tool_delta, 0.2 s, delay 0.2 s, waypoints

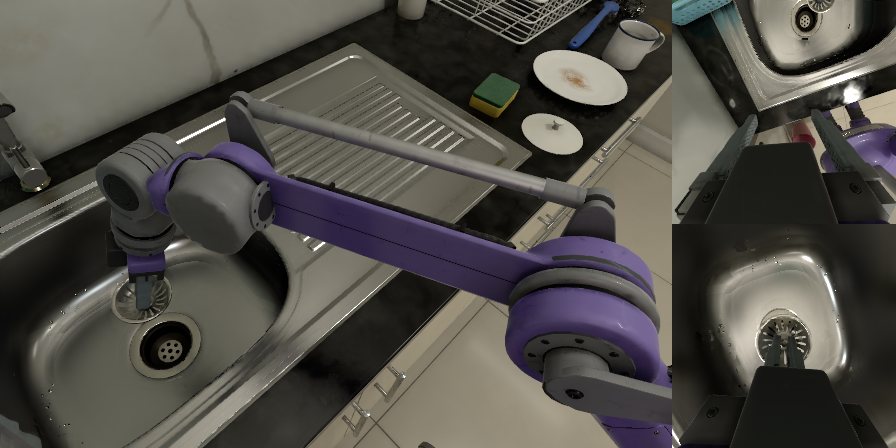R -235 567 284, -26 96 -9, -34 0 94, 8. L -228 340 30, 0 100 0, 87 0 49, 80. Camera 1381, 6 80 60, 100 -7 0

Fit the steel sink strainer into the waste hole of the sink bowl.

R492503560502500494498 L499500501
